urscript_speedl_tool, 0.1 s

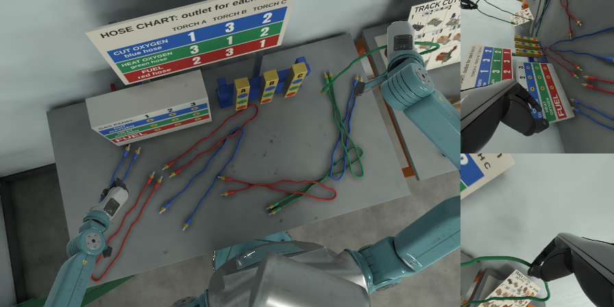R 391 744 403, 37 87 31, 1 -34 94, 0, tips 15 40 125, 17 51 125, 6 45 62. L -349 1017 91, -44 76 47, -72 0 -69, 9, tips 15 -29 125, 15 -63 126, 6 -44 75. Base. Camera 1274, 0 98 19, 100 0 0

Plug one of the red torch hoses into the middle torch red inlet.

speedl(in_tool([0.110, -0.026, 0.214, -0.01, -0.09, 0.11]), a=5) # right
rq_move(254) # right
set_thumb([0.000, 0.000, 0.000]) # right
set_index([0.000, 0.000, 0.000]) # right
set_middle([0.000, 0.000, 0.000]) # right
speedl(in_tool([0.000, 0.000, 0.000, 0.00, 0.00, 0.00]), a=5) # left
rq_move(229) # left
set_thumb([0.000, 0.000, 0.000]) # left
set_index([0.000, 0.000, 0.000]) # left
set_middle([0.000, 0.000, 0.000]) # left
set_base([0.000, 0.000, 0.00])
